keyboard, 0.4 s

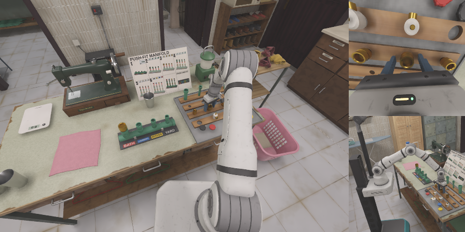R 236 763 676, 0 100 -1, -84 -1 -54, 61. Camera 805, 0 78 62, 100 0 0

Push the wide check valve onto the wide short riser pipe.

> f2 x35
